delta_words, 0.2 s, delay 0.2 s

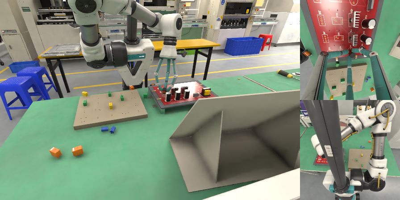R 74 347 671, -8 97 -22, -24 -24 -94, 14, tips 0 -11 200, 13 5 202, -14 6 202. Base. Camera 398, 0 53 85, 100 0 0

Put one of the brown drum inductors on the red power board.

R down 3 near 1 tipnear 4 ccw 1 close 14t500500500i488498497m512498497 B500500500
